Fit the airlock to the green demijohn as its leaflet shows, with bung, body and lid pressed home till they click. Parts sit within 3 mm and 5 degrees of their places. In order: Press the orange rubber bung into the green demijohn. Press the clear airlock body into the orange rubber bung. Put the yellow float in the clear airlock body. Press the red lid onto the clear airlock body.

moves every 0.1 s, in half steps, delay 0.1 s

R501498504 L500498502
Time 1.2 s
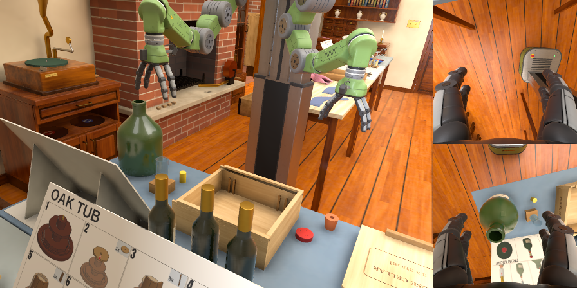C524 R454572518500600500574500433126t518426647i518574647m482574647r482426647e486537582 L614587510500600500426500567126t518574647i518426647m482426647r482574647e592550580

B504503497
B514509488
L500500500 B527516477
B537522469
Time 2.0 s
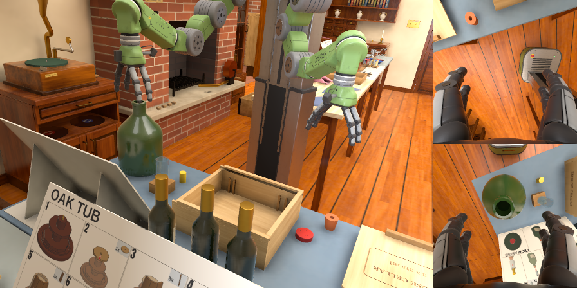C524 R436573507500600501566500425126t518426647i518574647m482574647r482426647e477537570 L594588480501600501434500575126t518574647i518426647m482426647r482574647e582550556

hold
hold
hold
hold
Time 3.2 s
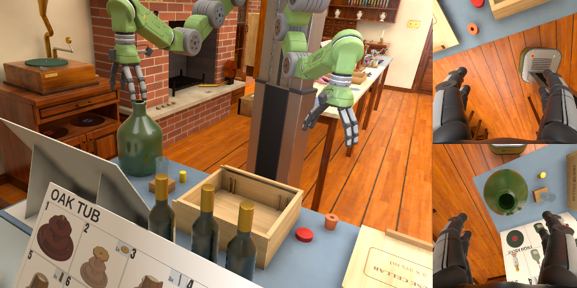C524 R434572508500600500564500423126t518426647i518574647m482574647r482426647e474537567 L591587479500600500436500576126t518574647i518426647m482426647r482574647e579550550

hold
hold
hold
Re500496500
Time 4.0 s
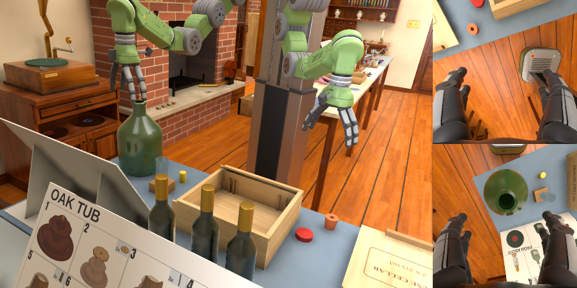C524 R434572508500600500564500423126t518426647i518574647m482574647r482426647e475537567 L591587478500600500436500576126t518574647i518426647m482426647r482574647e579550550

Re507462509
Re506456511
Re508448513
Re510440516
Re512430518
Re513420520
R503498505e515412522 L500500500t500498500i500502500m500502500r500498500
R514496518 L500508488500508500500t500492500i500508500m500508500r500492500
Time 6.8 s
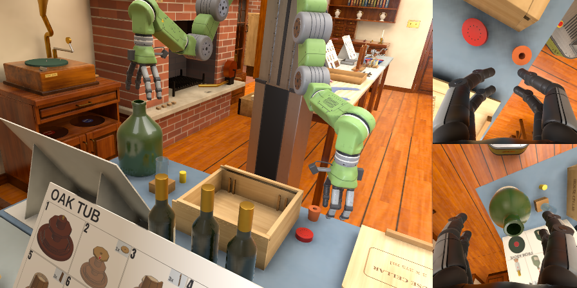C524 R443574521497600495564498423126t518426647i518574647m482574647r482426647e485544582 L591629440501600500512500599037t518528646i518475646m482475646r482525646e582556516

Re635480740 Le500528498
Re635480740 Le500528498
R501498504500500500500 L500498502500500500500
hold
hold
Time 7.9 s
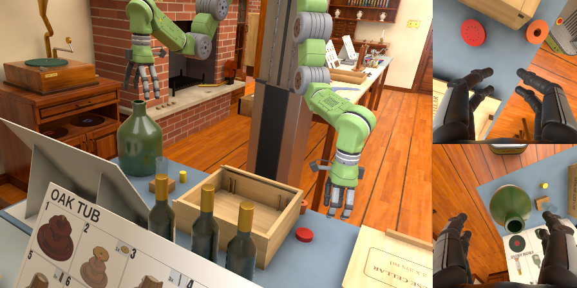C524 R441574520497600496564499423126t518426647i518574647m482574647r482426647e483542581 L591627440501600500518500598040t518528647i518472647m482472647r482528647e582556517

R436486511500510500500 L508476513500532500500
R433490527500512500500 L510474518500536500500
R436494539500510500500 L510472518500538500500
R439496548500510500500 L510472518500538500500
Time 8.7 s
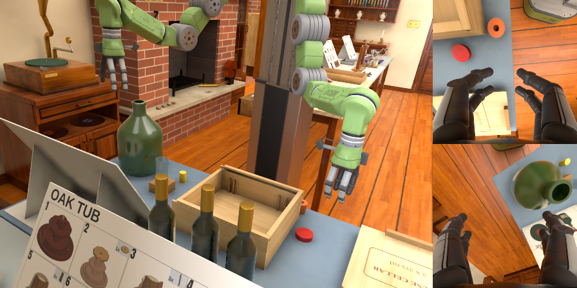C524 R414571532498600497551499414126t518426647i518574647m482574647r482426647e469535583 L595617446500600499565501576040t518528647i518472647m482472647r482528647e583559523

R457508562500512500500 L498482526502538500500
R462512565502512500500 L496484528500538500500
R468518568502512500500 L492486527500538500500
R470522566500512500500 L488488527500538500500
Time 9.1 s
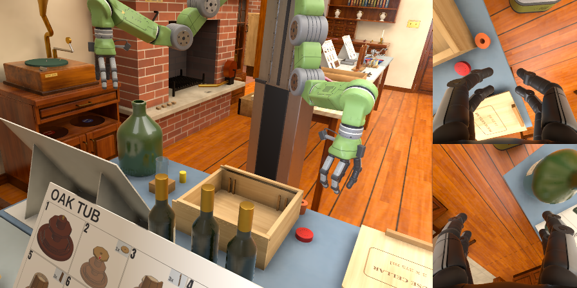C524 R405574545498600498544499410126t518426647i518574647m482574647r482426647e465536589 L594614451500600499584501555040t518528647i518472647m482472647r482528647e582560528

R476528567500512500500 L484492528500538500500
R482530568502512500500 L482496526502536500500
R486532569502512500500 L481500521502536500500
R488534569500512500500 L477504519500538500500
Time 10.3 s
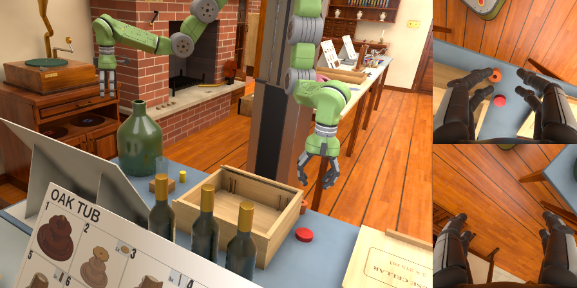C524 R394595588500600499518499402126t518426647i518574647m482574647r482426647e466546611 L581618460500600500596500473040t518528647i518472647m482472647r482528647e579562537

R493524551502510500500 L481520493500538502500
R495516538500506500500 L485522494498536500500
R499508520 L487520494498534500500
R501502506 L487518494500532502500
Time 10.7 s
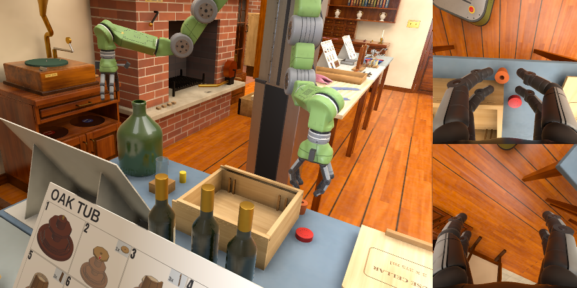C524 R391600599500600499511499401126t518426647i518574647m482574647r482426647e466547615 L576623458500600500585500447040t518528647i518472647m482472647r482528647e578562535

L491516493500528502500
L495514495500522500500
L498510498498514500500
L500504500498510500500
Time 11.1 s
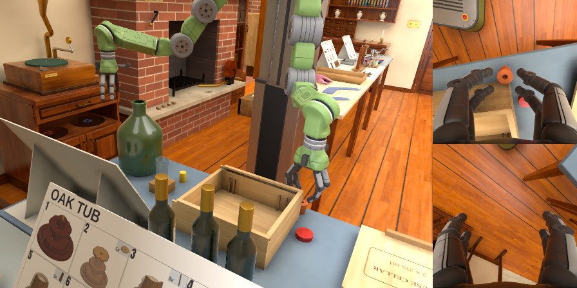C524 R391601599500600499511499401126t518426647i518574647m482574647r482426647e466547616 L574627457499600500572501430040t518528647i518472647m482472647r482528647e578562534

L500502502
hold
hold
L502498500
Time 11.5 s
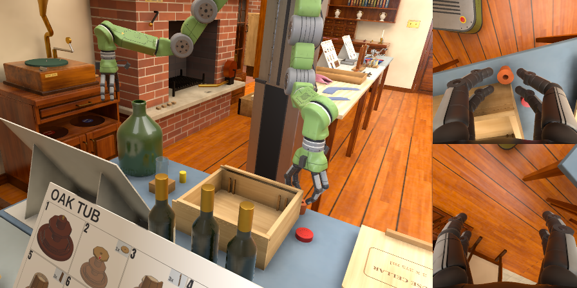C524 R391601599500600499511499401126t518426647i518574647m482574647r482426647e466547616 L574627457500600500569500427040t518528647i518472647m482472647r482528647e578562534

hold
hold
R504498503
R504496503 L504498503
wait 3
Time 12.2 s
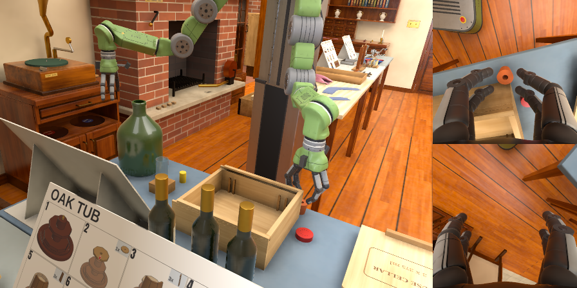C524 R391600600500600499511499401126t518426647i518574647m482574647r482426647e467547616 L574627457499600500569500427040t518528647i518472647m482472647r482528647e578562534

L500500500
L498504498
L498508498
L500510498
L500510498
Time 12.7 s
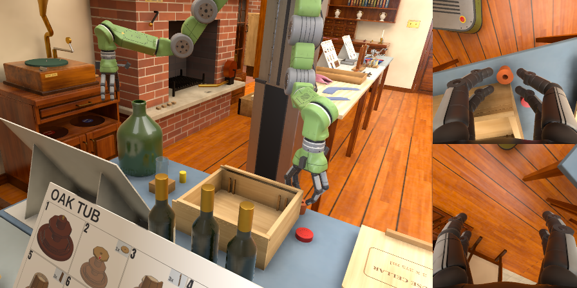C524 R391600600500600499511499401126t518426647i518574647m482574647r482426647e466547616 L573628456500600500569500427040t518528647i518472647m482472647r482528647e578562533

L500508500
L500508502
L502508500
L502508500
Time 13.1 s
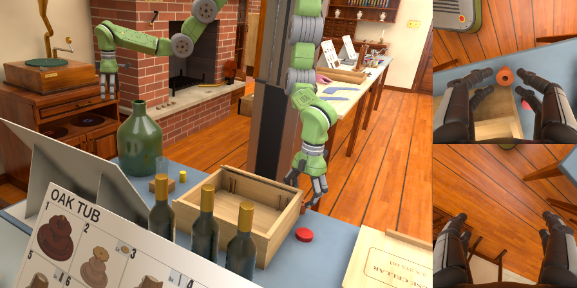C524 R391600599500600499511499401126t518426647i518574647m482574647r482426647e466547616 L573630456500600500569500427040t518528647i518472647m482472647r482528647e578561533

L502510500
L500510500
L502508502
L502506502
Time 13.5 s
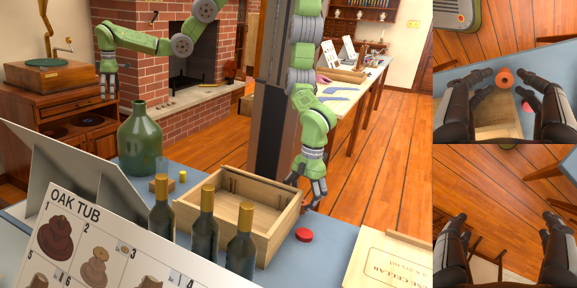C524 R391600600500600499511499401126t518426647i518574647m482574647r482426647e466547616 L573633456499600500569500427040t518528647i518472647m482472647r482528647e578561532

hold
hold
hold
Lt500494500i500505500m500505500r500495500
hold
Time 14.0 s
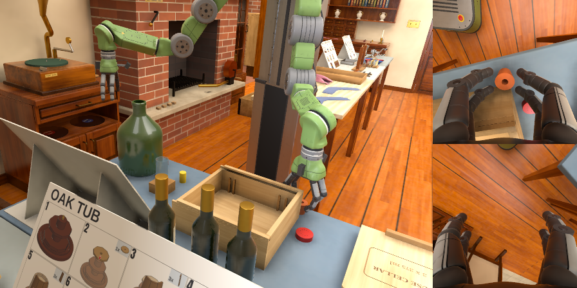C524 R391600600500600499511499401126t518426647i518574647m482574647r482426647e466547616 L573634456499600500569500427039t518527647i518472647m482472647r482528647e578561533

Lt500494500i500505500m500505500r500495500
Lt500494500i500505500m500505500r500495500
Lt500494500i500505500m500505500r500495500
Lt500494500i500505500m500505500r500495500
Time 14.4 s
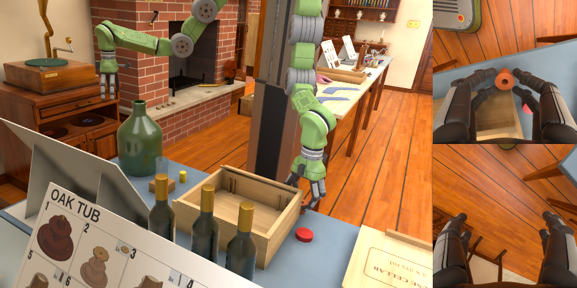C524 R391600600500600499511499401126t518426647i518574647m482574647r482426647e466547616 L573634456499600500569500427025t518519647i518478647m482478647r482522647e578561533

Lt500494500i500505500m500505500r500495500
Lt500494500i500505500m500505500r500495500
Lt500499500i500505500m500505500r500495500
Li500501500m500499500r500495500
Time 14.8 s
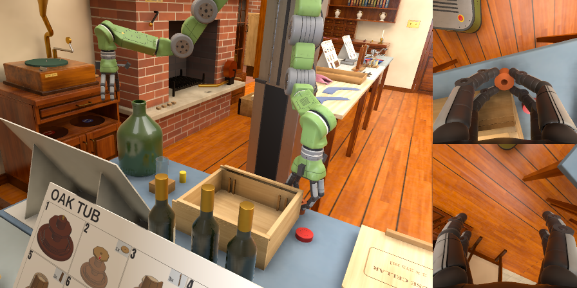C524 R391600600500600499511499401126t518426647i518574647m482574647r482426647e466547616 L573634456499600500569500427015t519513647i518483647m482483647r482516647e578561533

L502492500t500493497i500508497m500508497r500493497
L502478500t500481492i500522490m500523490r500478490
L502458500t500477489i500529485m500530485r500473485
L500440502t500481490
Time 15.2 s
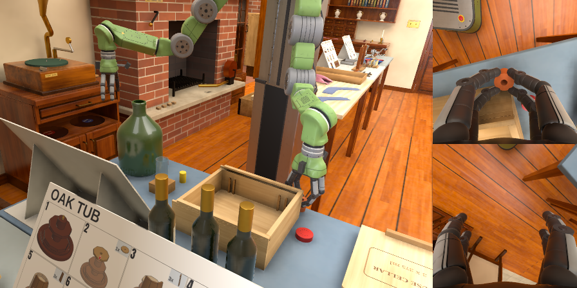C524 R391600599500600499511499401126t518426647i518574647m482574647r482426647e466547616 L573630456500600500569500427008t519510646i518486646m482486646r482513646e578561533

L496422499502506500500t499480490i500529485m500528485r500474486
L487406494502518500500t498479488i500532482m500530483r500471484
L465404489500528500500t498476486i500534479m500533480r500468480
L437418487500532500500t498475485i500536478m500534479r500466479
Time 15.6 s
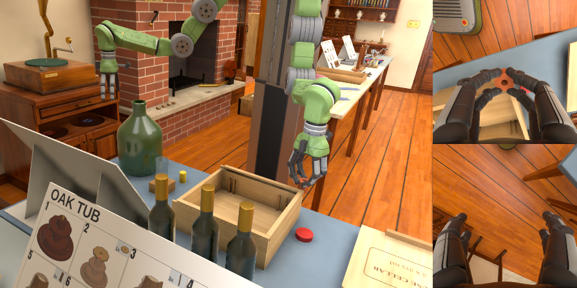C524 R392600600500600499511499401126t518426647i518574647m482574647r482426647e466547616 L571613455499600499562500422005t520508645i518487645m482488645r482511645e577561532

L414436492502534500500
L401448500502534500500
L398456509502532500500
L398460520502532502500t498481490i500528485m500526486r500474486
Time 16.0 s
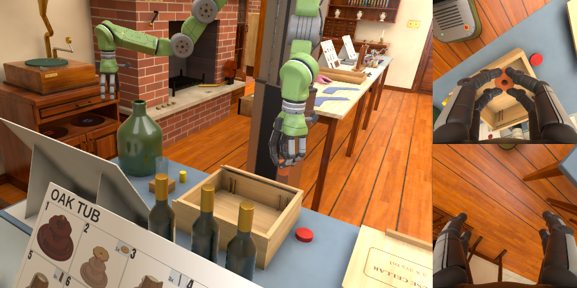C524 R391600599500600499511499401126t518426647i518574647m482574647r482426647e466547616 L552600454500600499541500409004t521507645i518488645m482489645r482510644e573559527

L401462528502532502500i500529484m500527485r500474485e466494485
L402462534502532502500t497478487i500532481m500530482r500470482
L403462539500532502500t497476485i500535478m500533479r500467479
L405462541500534500500t497478487i500532481m500530482r500470482
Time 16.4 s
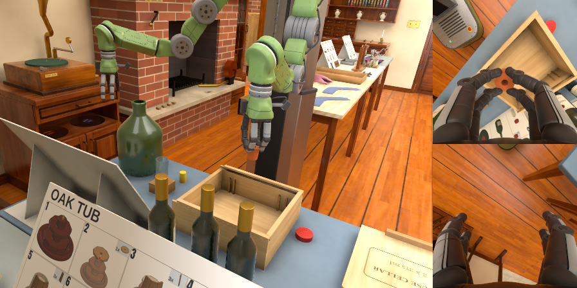C524 R391600600500600499511499401126t518426647i518574647m482574647r482426647e467548616 L530592460499600500518500402004t521507645i518488645m482489645r482510644e565557524

L407464545502534500500t497484491i500525487m500523488r500477488
L410462548502532502500t497481489i500529484m500526485r500474485
L412462552500532502500t497479487i500532481m500530482r500470482
L412462552500532502500t497476485i500535478m500533479r500467479
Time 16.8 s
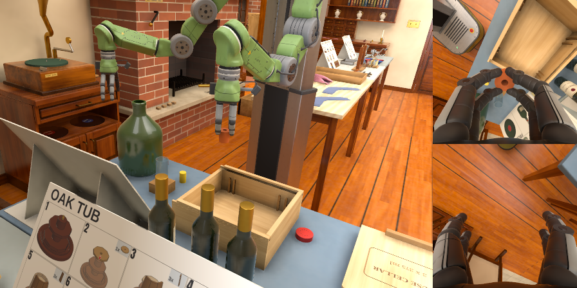C524 R391600600500600499511499401126t518426647i518574647m482574647r482426647e466548616 L509584470500600500493500400004t521507645i518488645m482489645r482510645e558550524

L411462554502532502500t497479487i500532481m500530482r500470482
L413460556502532502500t497477485i500535478m500533479r500467479
L415460556500532500500t497477486
L415462558500532502500
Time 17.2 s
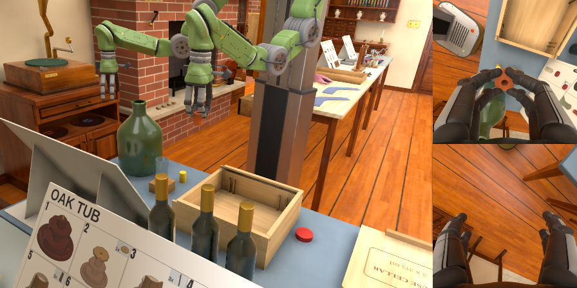C524 R391600600500600499511499401126t518426647i518574647m482574647r482426647e467548616 L490576482500600500469500405003t521507645i518488645m482490645r482510644e548542526

L414462560502532502500
L416462563502532502500
L416464563500532502500
L414468562500532502500
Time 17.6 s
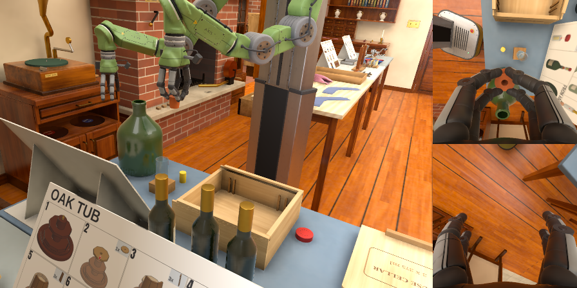C524 R391600600500600499511499401126t518426647i518574647m482574647r482426647e467548616 L471568495500600501447501415003t521507645i518488645m482490645r482510644e536534527

L415474558502532502500
L417480555502530502500
L427490546500526502500
L436500535500522502500
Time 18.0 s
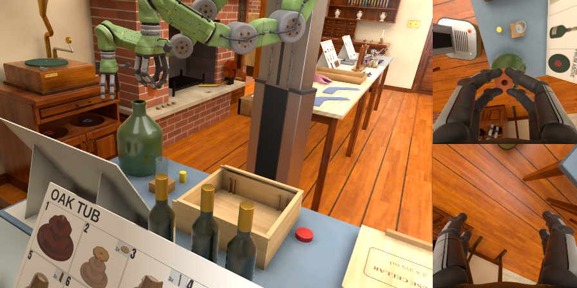C524 R391600600500600499511499401126t518426647i518574647m482574647r482426647e467548616 L451564508501600501429501430003t521507645i518488645m482490644r482510644e522527530

L452506525500516502500
L469504516499512504500
L485502506
L498502500
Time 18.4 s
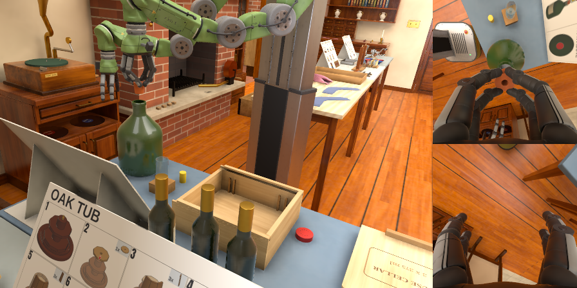C524 R391600600500600499511499401126t518426647i518574647m482574647r482426647e467548616 L441565513501600501421501438003t521507645i518488645m482490644r482510644e513523532

Lt497482490i500528485m500525486r500474486
Lt497484492i500525487m500522488r500477488
hold
hold
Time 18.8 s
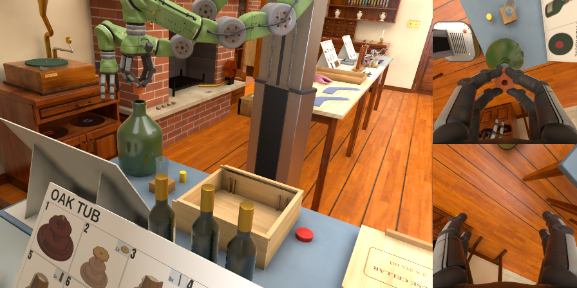C524 R391600600500600499511499401126t518426647i518574647m482574647r482426647e467548616 L441565513500600501421500438003t521507645i518488645m482490645r482511645e513524532

hold
L506498499500502500500
hold
hold
L504498499
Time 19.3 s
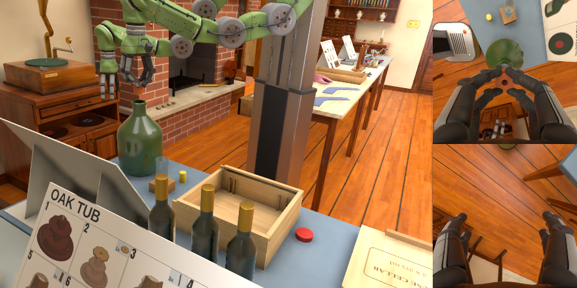C524 R391600600500600499511499401126t518426647i518574647m482574647r482426647e467548616 L441565513500600501421500439004t521507645i518488645m482490645r482511645e513524532

hold
L504500501
L504510501
L506522503
L506528503
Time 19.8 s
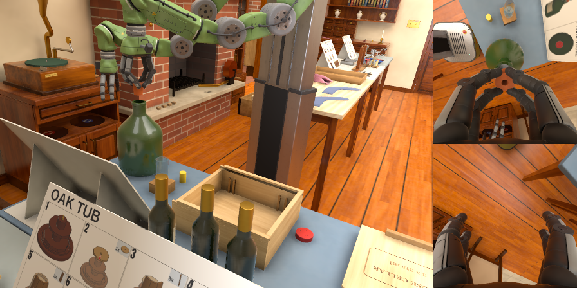C524 R391600600500600499511499401126t518426647i518574647m482574647r482426647e467548616 L441566512500600501421500439003t521507645i518488645m482490645r482511645e513524532

L504530503
L504528501
L504524501
L504520501
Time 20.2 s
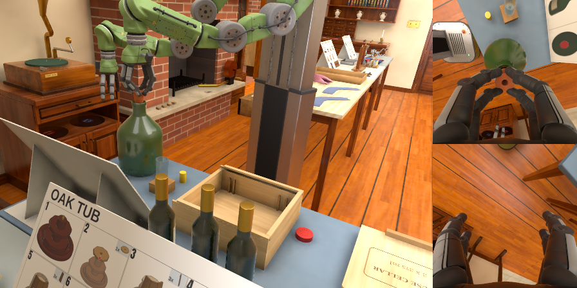C524 R391600600500600499511499401126t518426647i518574647m482574647r482426647e467548616 L441573513500600501421501439003t521507645i518488645m482490645r482511645e514527533

L506518501t497481489i500528484m500526485r500473485
L504510501t497479487i500532481m500529482r500470482
Lt497476485i500535478m500532479r500467479
L504506501t497477486m500532480
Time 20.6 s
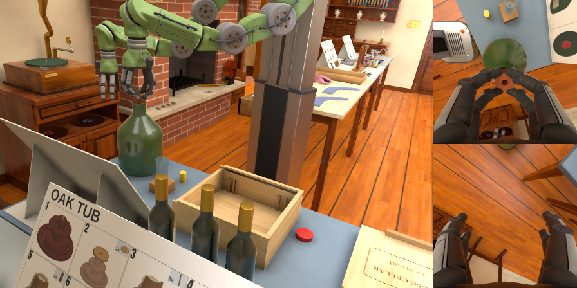C524 R391600600500600499511499401126t518426647i518574647m482574647r482426647e467548616 L441575513500600500421500439003t521507645i518488645m482490644r482510645e515528533

L504508501
Li500534479
L504508501
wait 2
L504514501
L504518499
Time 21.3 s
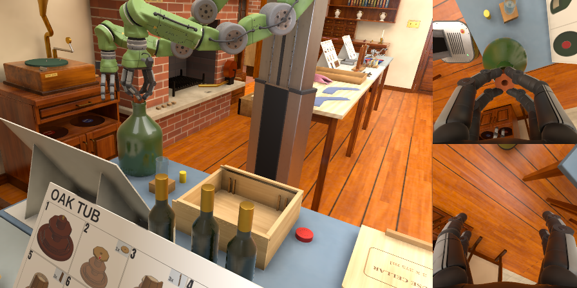C524 R391600600500600499511499401126t518426647i518574647m482574647r482426647e466548616 L441576513500600500421500439002t522506645i518488645m482490644r482510644e515528533

L506518501
L506520501
L504520501
hold
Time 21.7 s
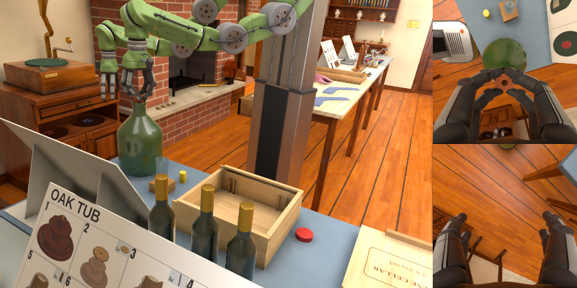C524 R392600600500600499511499401126t518426647i518574647m482574647r482426647e466548616 L441577513499600500421500439002t522506644i518488645m482491644r482510644e515529533

L504506501
L506500501
hold
hold
